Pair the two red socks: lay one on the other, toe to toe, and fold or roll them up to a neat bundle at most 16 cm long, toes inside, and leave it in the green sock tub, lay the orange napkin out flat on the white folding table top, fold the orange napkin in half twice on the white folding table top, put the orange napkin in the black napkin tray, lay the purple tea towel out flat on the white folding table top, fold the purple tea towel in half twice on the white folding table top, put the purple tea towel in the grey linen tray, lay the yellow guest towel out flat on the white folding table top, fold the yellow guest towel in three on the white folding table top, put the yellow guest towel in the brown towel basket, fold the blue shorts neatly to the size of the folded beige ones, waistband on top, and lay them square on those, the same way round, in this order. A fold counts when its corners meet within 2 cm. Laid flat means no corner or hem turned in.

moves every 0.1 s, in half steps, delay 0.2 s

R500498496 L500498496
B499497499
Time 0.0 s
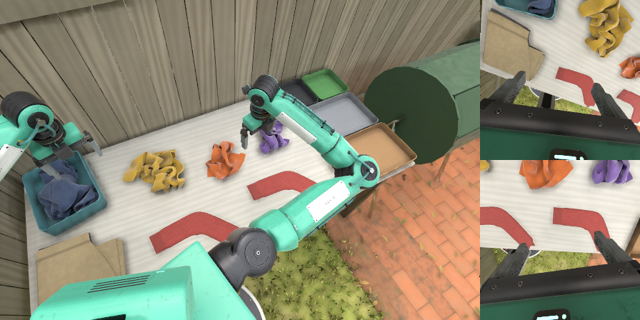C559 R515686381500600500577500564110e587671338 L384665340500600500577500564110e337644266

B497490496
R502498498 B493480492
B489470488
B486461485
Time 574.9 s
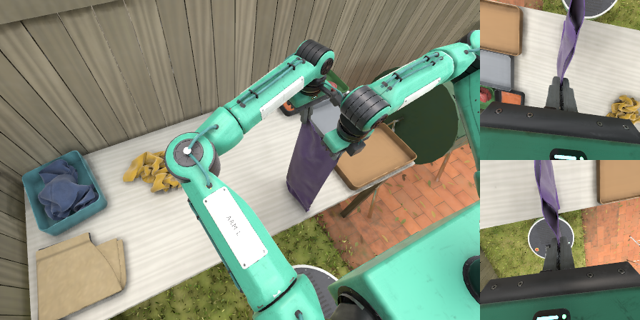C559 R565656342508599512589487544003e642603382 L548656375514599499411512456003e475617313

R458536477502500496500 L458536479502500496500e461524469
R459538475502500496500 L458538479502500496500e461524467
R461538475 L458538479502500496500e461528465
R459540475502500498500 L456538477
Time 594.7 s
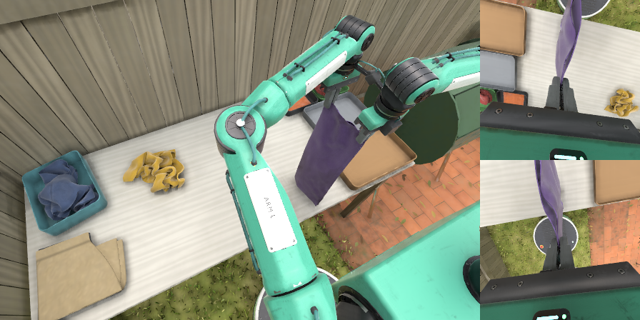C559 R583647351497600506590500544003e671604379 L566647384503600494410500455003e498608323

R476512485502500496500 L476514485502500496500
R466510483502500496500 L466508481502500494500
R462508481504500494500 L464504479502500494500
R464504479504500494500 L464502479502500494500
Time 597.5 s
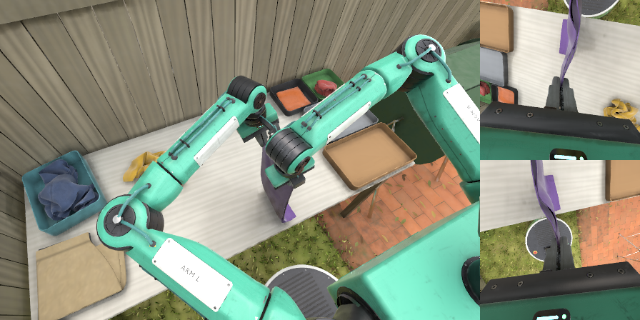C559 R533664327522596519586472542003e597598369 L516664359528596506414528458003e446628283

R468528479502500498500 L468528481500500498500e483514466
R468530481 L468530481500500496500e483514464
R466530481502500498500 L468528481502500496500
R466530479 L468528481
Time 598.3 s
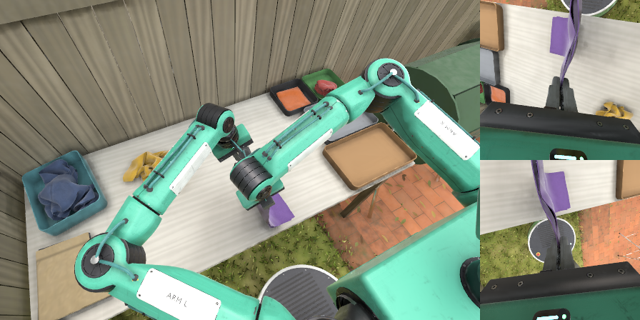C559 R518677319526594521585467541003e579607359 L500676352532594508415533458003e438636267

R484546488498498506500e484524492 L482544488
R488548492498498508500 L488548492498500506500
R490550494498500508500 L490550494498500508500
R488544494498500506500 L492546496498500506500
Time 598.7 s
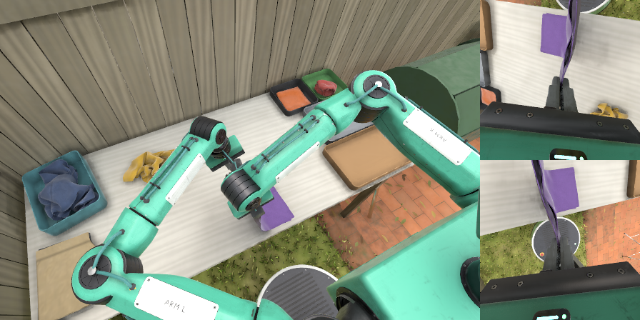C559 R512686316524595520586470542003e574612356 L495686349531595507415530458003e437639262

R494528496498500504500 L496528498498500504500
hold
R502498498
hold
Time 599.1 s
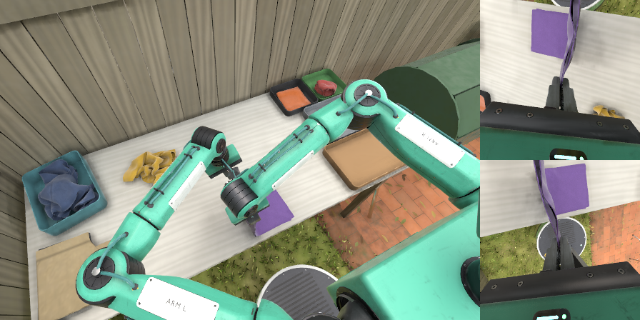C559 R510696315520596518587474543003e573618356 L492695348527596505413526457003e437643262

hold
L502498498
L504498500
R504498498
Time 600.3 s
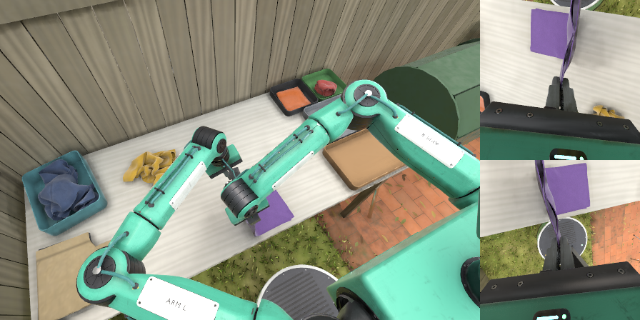C559 R510696315520596518587474543003e573618356 L493695348526596505413526457003e437643262

R516436506498500504500 L516436502498500504500
R516436506498500506500 L516436502498500504500
R514436504498500504500e522466512 L516438504498500504500
R512438504498500504500e522466510 L514438504498500504500
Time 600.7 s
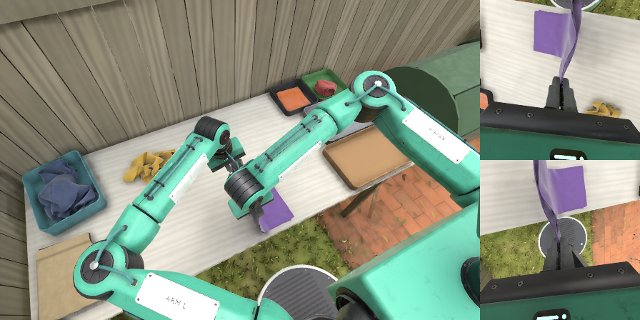C559 R512685316518597517587477543003e576614358 L495685349524597504413524457003e437638264

R512442502498500504500e522470510 L512444504496500506500
R514450502496500506500e524480513 L510452502496500506500
R512454504496500506500 L512454502496500506500
R512456504498500506500 L512454504498500506500
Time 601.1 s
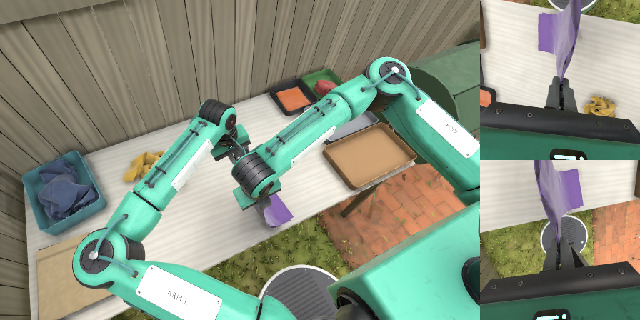C559 R514673317514598515588481543003e581606361 L497673350521598502412519457003e439632269

R510454502498500506500 L514454504498500508500
R510454502498500506500 L514456500496500508500
R512454502496500506500 L514456500496500506500
R512456502496500506500 L512456502498500506500
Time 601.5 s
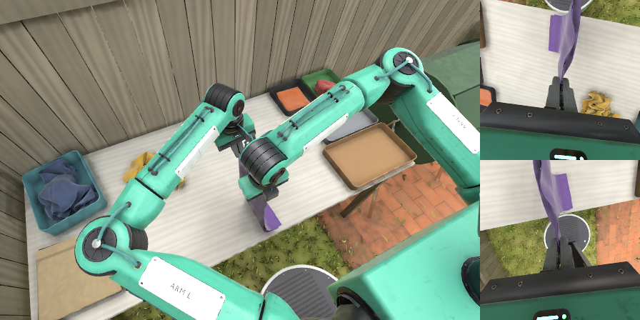C559 R515663318510599513589486544003e586602363 L499664351516599500411514456003e441627273

R512464502498502506500 L510462502498500508500e512472518
R512470502498500506500 L510468502496500506500
R512476502498500506500 L510474502496500506500
R510476502496500506500 L512476504498500506500
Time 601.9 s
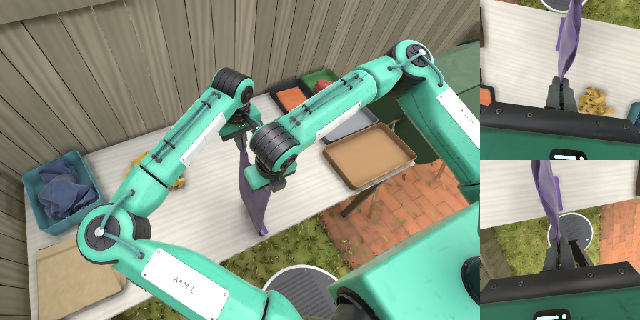C559 R517655319505599511589490544003e591599365 L501656351511599498411509456003e443621277

R510476502496500506500 L512476504498500506500
R510478504498500506500 L510476502498500506500
R508482500498500506500 L508480500498500506500e510478512
R506484496498500506500 L506482500498500506500e510472508
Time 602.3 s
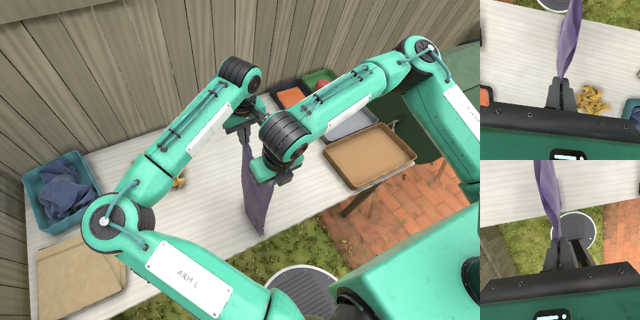C559 R519650320501600508590495544003e595597367 L502651353508600495411505456003e445618281

R504484496498500504500 L504484500498500504500e510472506
R504486498498500504500 L504486500498500504500e508476504
R504490500 L504490500e506484504
hold
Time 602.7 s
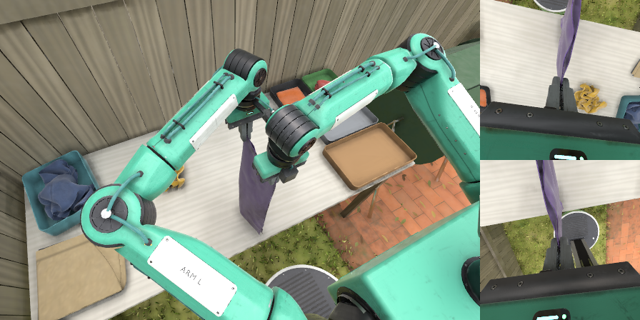C559 R519647320498600507590499544003e597597368 L503648353504600494410501456003e447612282

L504498498
hold
hold
hold
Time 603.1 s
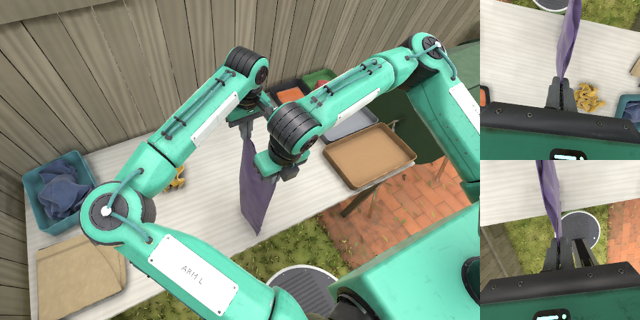C559 R519647320497600506590500544003e598596368 L503647353503600494410500456003e448610282

hold
hold
hold
hold
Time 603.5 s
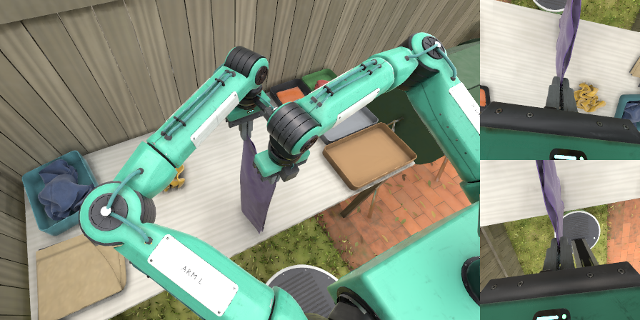C559 R519647320497600506590500544003e598596368 L503647353503600494410500456003e448610282

hold
hold
hold
hold
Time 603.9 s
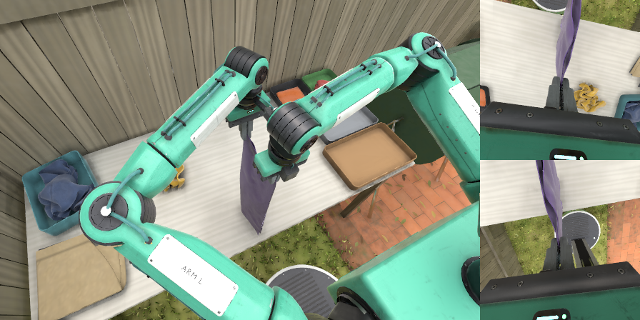C559 R519647320497600506590500544003e598596368 L503647353503600494410500456003e448610282

hold
hold
hold
hold
hold
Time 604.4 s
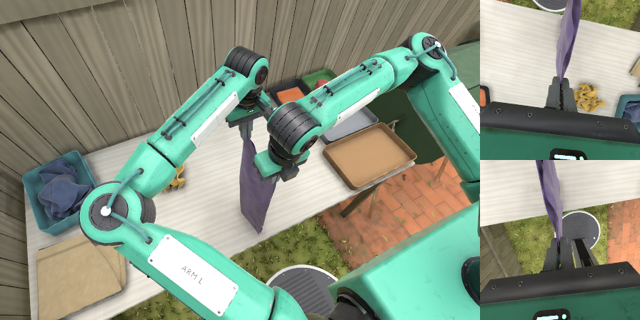C559 R519647320497600506590500544003e598596368 L503647353503600494410500456003e448610282

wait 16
R508504500500500502500 L508506500500500502500
R516512504498500504500e518506512 L516514504498500504500
R526514511498500506500 L528514511498500506500
R534510517498500506500 L536510515498500506500
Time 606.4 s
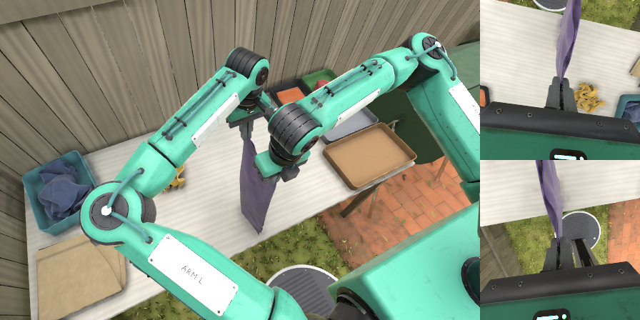C559 R520648320496600506590500544003e598597369 L503648353503600493410499455003e448610283

R538508517498500504500 L538506515498500504500
R536504515498500504500 L536504515498500504500
R534504513498500504500 L534502515498500504500
R534504515498500504500 L536502515498500504500
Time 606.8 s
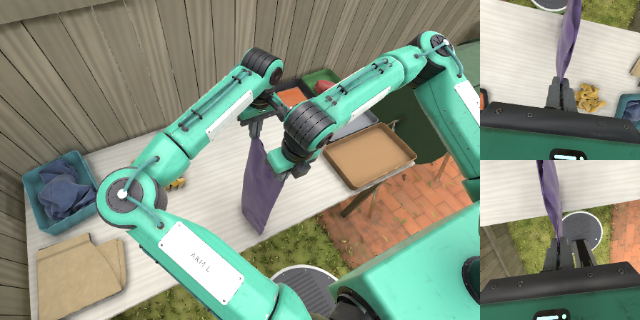C559 R526650324493600505590505544003e605598373 L510650356499600491410495456003e452610289

R538504517498500504500 L540504515500500504500
R540506519498500504500 L542506517500500506500e533492535
R542506519498500504500 L544506519498500506500e535492537
R544506517498500504500 L544504519498500504500e537496537
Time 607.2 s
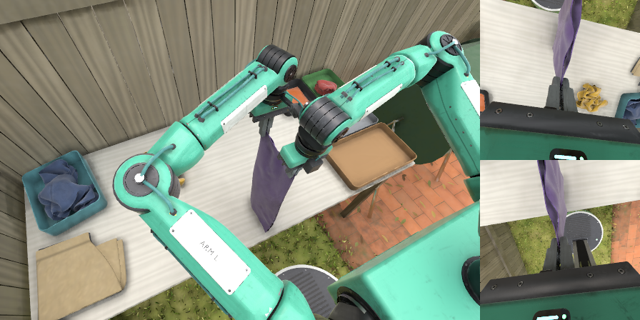C559 R533651327490599503589508544003e614600377 L517652360496599490411492456003e458610295

R544506517498500504500 L542506517498500504500e535498533
R544508517498500504500 L542508515498500504500e539486531
R544508519498500504500 L544508515498500504500e541474529
R544508519498500504500 L544508517500500504500e543482529
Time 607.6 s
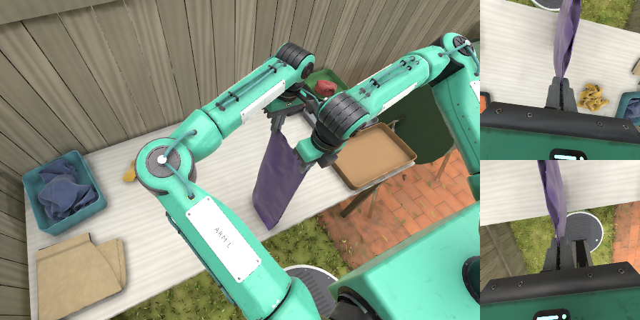C559 R542653331487599501589511544003e625604381 L526653364493599488411488456003e465608303

R546510519 L546510519500500504500e543496533
R546514519498500502500 L546512521e545506535
R546516521 L548512523500500502500e547508535
R548518521500500502500 L548516521e547512533
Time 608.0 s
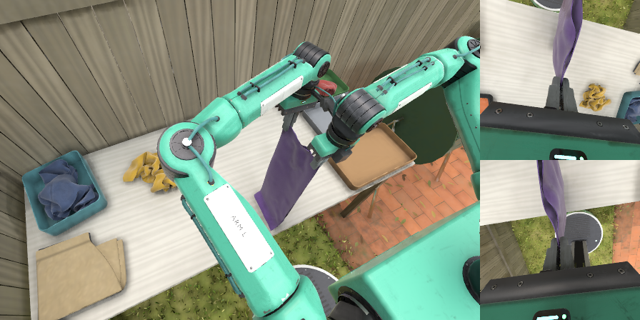C559 R552656336484599500589514544003e638607383 L535656369490599487411485456003e474604309

R546516517 L544516519e541512529
R542518513 L538518517500500500500e537514527
R538518513 L536520515e537514525
R536520515 L536522513
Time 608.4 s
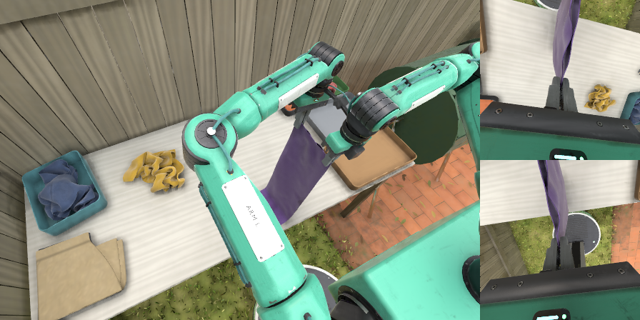C559 R562660341483598500589516544003e651612384 L545660374489599487412485456003e483606315

R538520515 L536522515
R538518515 L538522515
R536520515 L536524513
R534526515500500498500 L532526513
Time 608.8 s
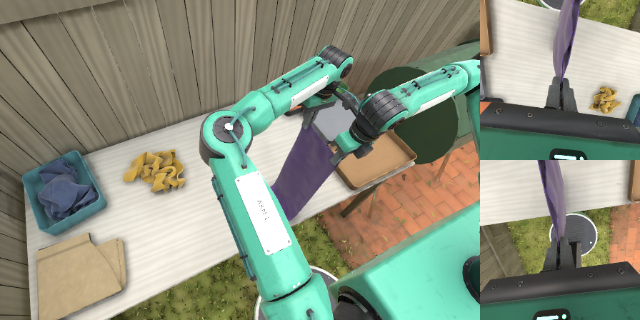C559 R570664344483599500588516544003e662615384 L553664378489599487412484456003e491608320

R532528513 L532526513502500498500
R530528513e540514491 L532526513e534516515
R530528513502502498500 L534526513e536514515
R530528513 L534528513502500498500e536520515
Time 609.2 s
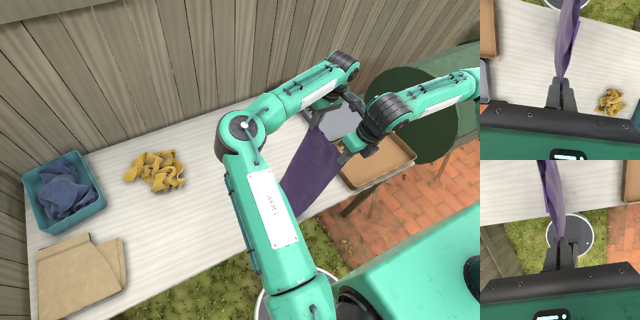C559 R577670348484599499589515544003e671620382 L561671381490599487411485456003e498613324

R530534513502500498500 L530536511e532526513
R526540511502500496500 L524540509502500496500e524528511
R522540508502500496500 L522540508502500496500e520532508
R520542508502500494500 L520544506504500494500e516544510
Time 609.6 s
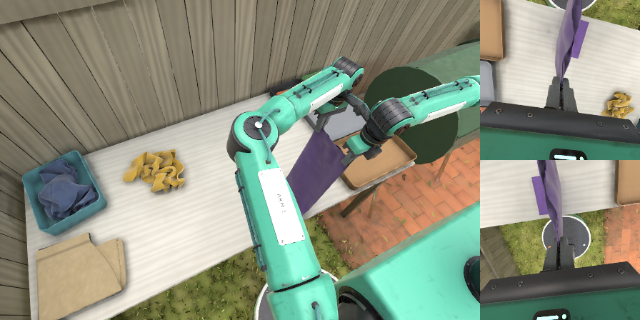C559 R584677352485599501589513544003e679623379 L568678385491599488411486456003e505616327

R516544504504500494500 L516546504504500494500
R510548502504500494500 L510548502504500494500
R506550500504500494500 L506550500504500494500
R506546500502500494500 L504544498504500494500
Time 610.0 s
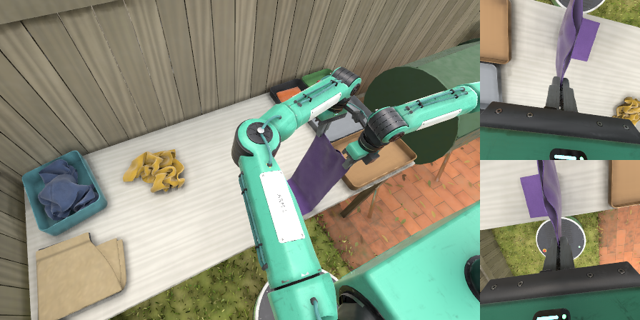C559 R588687354489599502589509544003e682627378 L572688387495599490411491456003e507624328

R504530498 L502528498
hold
R500498496502500500500
hold
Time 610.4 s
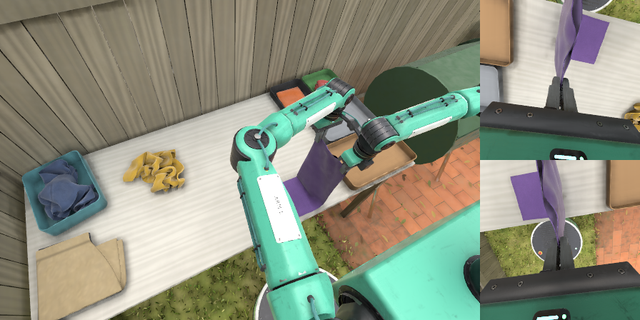C559 R589696354492600503590506544003e681632379 L573696387498600491411495455003e506630328

hold
hold
hold
R496498498 L496498496
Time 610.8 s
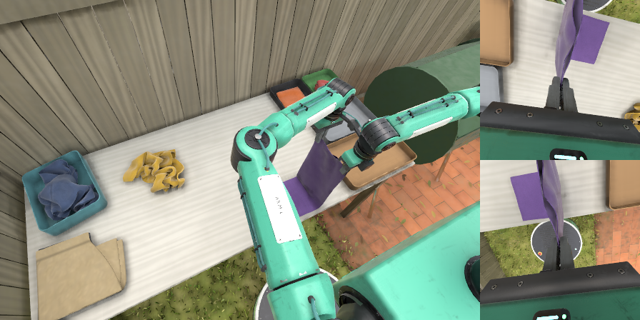C559 R589696354492600504590505544003e681632379 L573696387498600492411494455003e506630328

R494498496
L496498496
hold
hold
